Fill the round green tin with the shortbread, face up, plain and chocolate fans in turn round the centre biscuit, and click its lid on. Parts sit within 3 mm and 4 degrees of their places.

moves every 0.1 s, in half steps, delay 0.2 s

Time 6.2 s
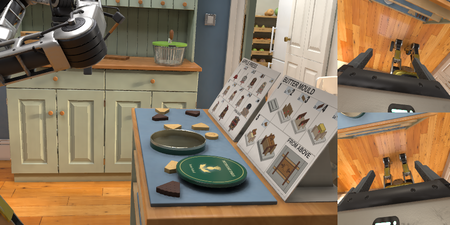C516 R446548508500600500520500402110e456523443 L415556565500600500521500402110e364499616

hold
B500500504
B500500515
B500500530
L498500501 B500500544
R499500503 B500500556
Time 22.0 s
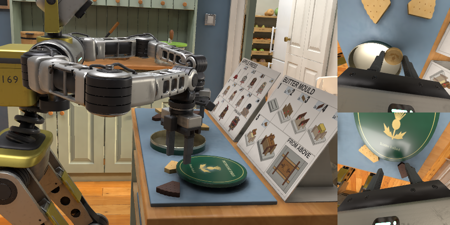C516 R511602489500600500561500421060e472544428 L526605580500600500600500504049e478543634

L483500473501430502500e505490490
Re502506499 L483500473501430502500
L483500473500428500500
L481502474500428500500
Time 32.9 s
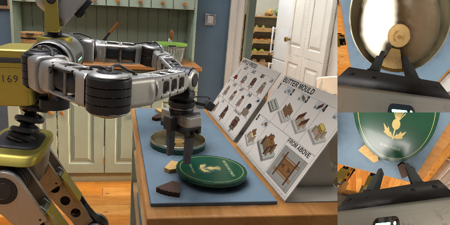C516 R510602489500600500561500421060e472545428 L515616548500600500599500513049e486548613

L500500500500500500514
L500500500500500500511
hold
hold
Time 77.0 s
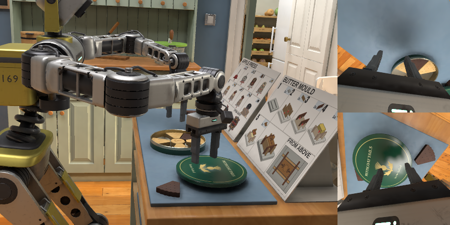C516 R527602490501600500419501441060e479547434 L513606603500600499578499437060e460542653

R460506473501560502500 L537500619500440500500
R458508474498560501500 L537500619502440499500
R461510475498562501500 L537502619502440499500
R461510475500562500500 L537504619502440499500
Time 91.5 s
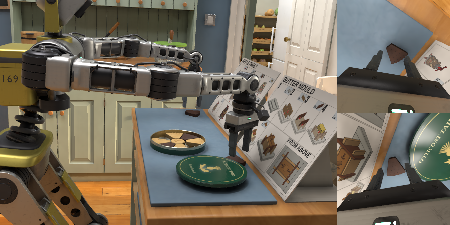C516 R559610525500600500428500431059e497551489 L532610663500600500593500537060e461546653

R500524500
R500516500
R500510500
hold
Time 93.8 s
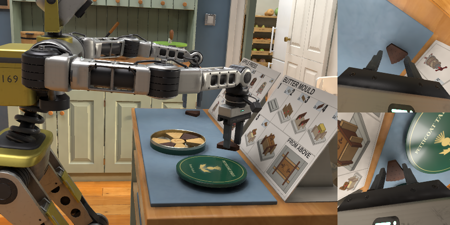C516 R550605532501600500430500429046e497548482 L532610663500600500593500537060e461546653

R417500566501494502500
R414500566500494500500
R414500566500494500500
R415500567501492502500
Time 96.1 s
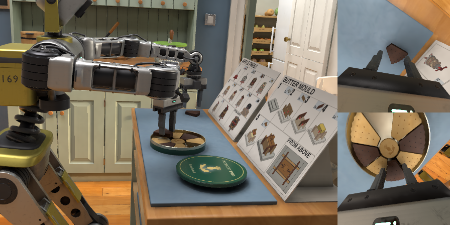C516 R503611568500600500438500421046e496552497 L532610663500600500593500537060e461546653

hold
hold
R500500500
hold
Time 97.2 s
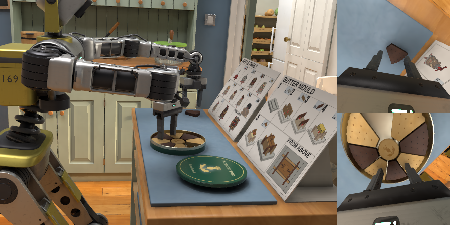C516 R503614568500600500438500421060e496553497 L532610663500600500593500537060e461546653

R508470486500510500500
R518474468500518500500
R529480441500532500500
R538486422500544500500
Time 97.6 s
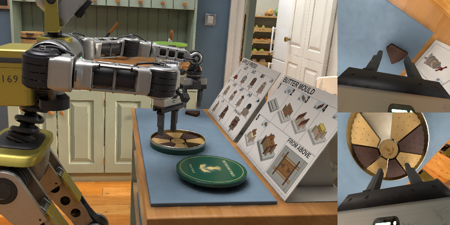C516 R504609567500600500436500423060e496551496 L532610663500600500593500537060e461546653

R548492406500552500500
R553494396500558500500
R554498393500560500500
R554500393500560500500 L500500500500498500500
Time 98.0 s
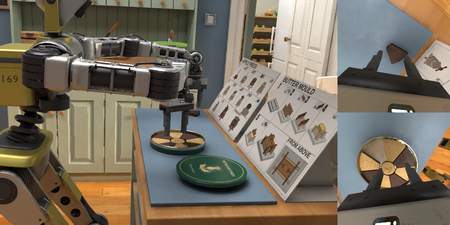C516 R513606549500600500413500450060e497549476 L532610663500600500593500537060e461546653

R554500393500560500500 L500500500500492500500
R554500393498560501500 L500500500500484500500
R551502393498560501500 L500498500500470500500
R551502393500560500500 L500500500500458500500
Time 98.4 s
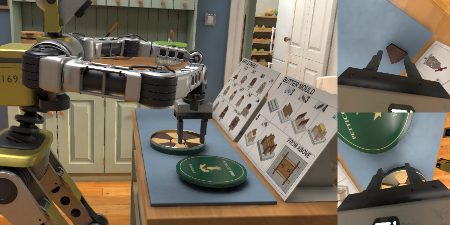C516 R525605526500600500400500492060e493549459 L532610663500600500591500541060e461546653

R554500391500560500500 L500500500500450500500
R557500391500560500500 L500500500500446500500
R555502392499560498500 L500500500500444500500
R553504396499558498500 L500500500500446500500
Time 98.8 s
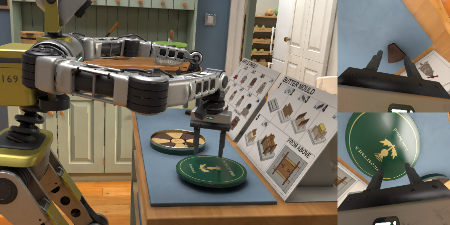C516 R536606503500600500407500536060e488549448 L532610663500600500574500567060e461546653

R546508408500552500500 L500500500500452500500
R538512422500544500500 L500500500500458500500
R528514443497532499500 L500500500500470500500
R519514462497522499500 L500500500500480500500
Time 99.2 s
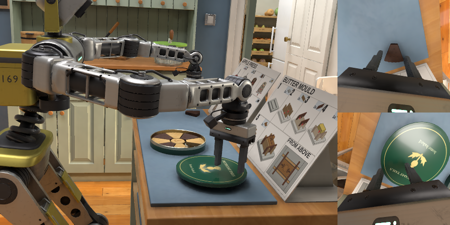C516 R546607485500600500426500567060e486550444 L532610663500600500547500588060e461546653

R511510479500512500500 L500500500500488500500
R507506489500506500500
hold
L500500500500500500500
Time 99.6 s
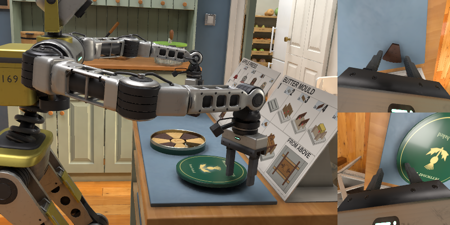C516 R550609475500600500440500580060e486551444 L532610663500600500531500595060e461546653

hold
hold
hold
L501514502
L499526503
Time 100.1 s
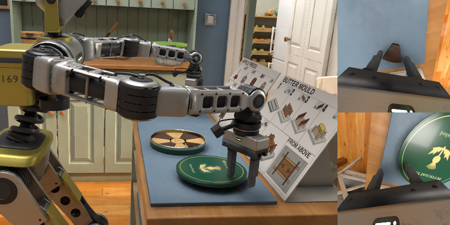C516 R551610475500600500440500580060e486551444 L532610663500600500531500595060e461546653

L501528502
L501524502
L500516500
L500510500
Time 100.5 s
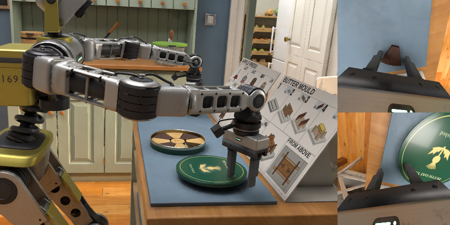C516 R551610475500600500440500580060e486551444 L532614664500600500531500595060e461547652

hold
hold
hold
L500500500500498500486
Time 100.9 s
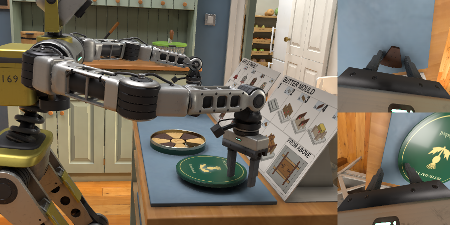C516 R551610475500600500440500580060e486551444 L532616664500600500531500595060e462549652

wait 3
L500500500500500500496
hold
L500492500
L500480500
L499466491500502500500
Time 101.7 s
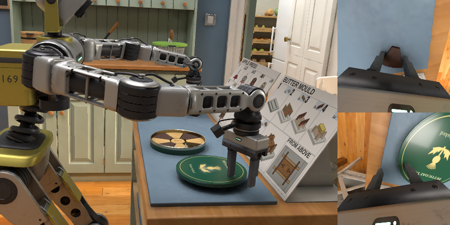C516 R551610475500600500440500580060e486551444 L532616664500600500530500595049e462548652

L497456473
L495456451501504502500
L495466428500508500500e490474506
L493478410500510500500
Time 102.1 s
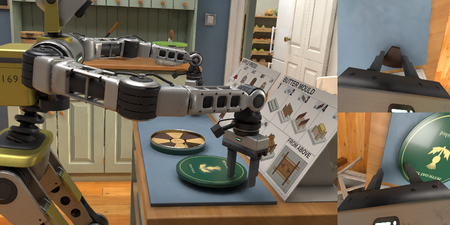C516 R551610475500600500440500580060e486551444 L532610661500600500531500595049e460546653

L492486397500510500500
L492494389498510501500
L493496387498510501500
L493500387498510501500
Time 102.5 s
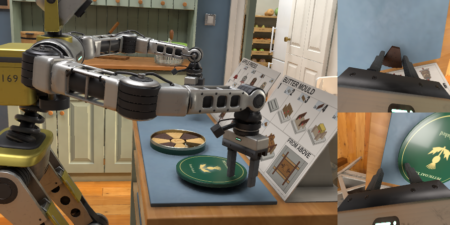C516 R551610475500600500440500580060e486551444 L530605643500600501537499593049e459542654

L493502387500510500500
L493502387500510500500
L493502387500510500500e538494462
L493502387498510501500e541490456
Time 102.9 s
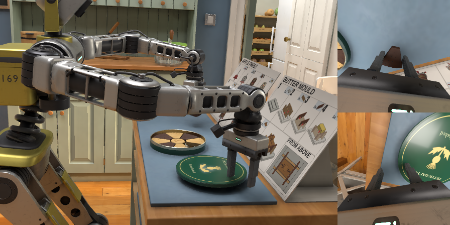C516 R551610475500600500440500580060e486551444 L529604616500600501545500590049e466541648

L493500387498510501500
L493498387500510500500
L492498385500510500500
L492500385500510500500
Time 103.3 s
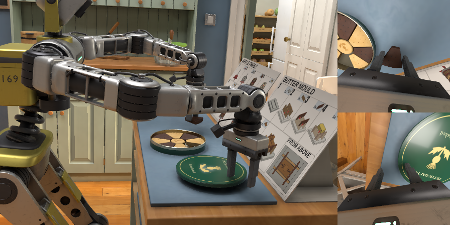C516 R551609475500600500440500580060e486551444 L527605592499600500551500586049e475540638

L493504387499510498500
L494506395499510498500
L493510410498508501500
L493512429498508501500
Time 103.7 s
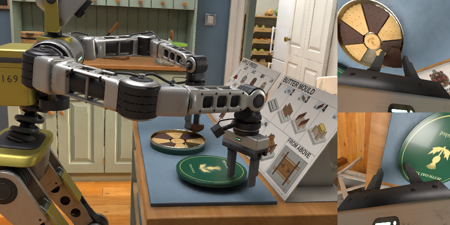C516 R551610475500600500440500580060e486551444 L526605571500600501557500583049e481540627

L495514451
L498510471499502498500
L499506484
L499502491500502500500
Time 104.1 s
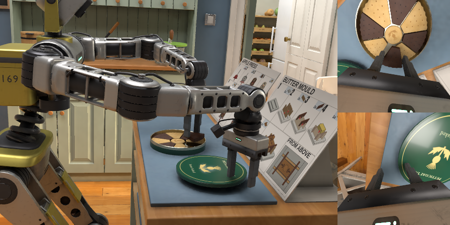C516 R551610475500600500440500580060e486551444 L524607555499600500561500579049e486542615

hold
hold
hold
hold
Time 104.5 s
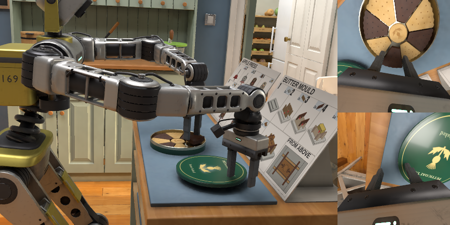C516 R551610475500600500440500580060e486551444 L524608552500600500562500579049e486543613

hold
L499510503
L499520503
L498526501
L500522500
L500516500
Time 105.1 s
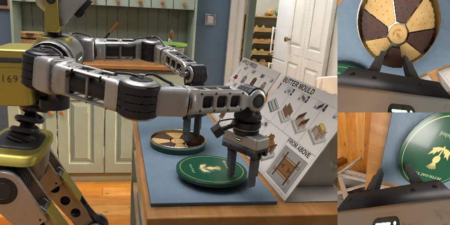C516 R551610475500600500440500580060e486551444 L524611553499600500562500579049e486544613

L500510500
hold
hold
hold
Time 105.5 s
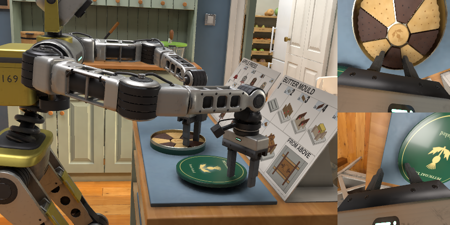C516 R551610475500600500440500580060e486551444 L524614553500600500562500579049e486546613

R500498500500510500520 L500500500500500500531
R500496500500522500500 L500498500
R500496500500538500500 L500486500
R500498500500550500500 L499472498
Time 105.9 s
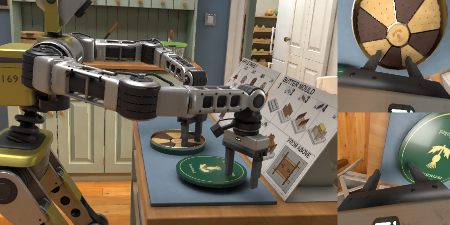C516 R551609475500600500447500584080e486551444 L524614553500600500562500579080e486546613

R498498501500560500500 L499470487500504500500
R498500501500568500500e499494498 L495474470500508500500
R500500500500570500500 L493480448500514500500
R500500500500570500500 L491484433500518500500
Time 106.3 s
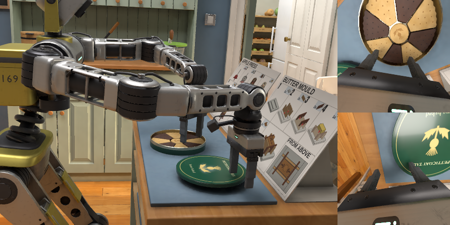C516 R551609475500600500480500598080e486551444 L524609551500600500563500578080e486544613

R499500503500570500500 L489494418500522500500
R499502503500570500500 L487500411500524500500
R498500501500570500500 L487506416500522500500
R498500501500570500500 L490510431500520500500
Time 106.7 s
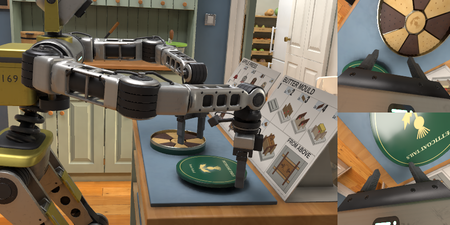C516 R551609476500600500531500595080e486550444 L522606536499600500573500568080e488542602

R498500501500562500500 L493512450499514498500
R500500500500552500500 L495510465499510498500
R500500500500538500500 L497508480
R500500500500526500500 L499504491500502500500
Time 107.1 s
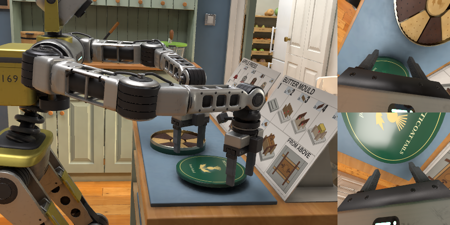C516 R550609476500600500571500570080e486550444 L520608523500600500581500558080e488544588

R498500501500514500500 L500502496
R500500500500506500500
R500500500500502500500
hold
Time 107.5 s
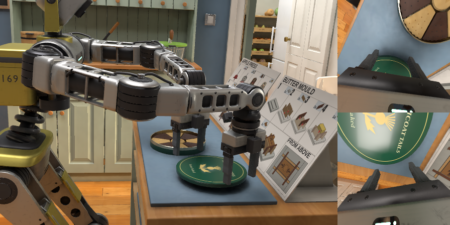C516 R550609476500600500582500557080e485551444 L519609520500600500582500557080e488545585

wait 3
R500512500 L500512500
R501524502 L500524500
R499530503 L502530499
R497524502 L503524498
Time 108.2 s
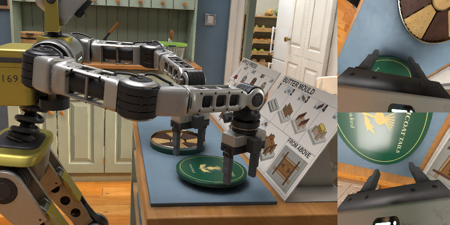C516 R550610476500600500582500557080e485551444 L519610520500600500582500557080e488546585

R494516506 L503516493
R494508509 L505508490
R493504511 L507504489
R494500509 L506502491
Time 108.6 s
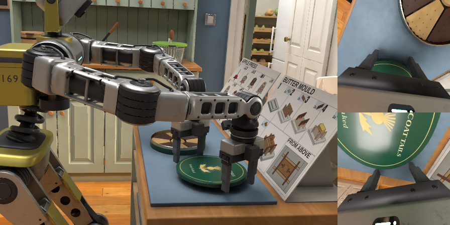C516 R550615477500600500582500557080e485553444 L520615520500600500582500557080e488548584

L504500495
R495500508 L506498494
R495498508 L504494495
R495492508 L504490495
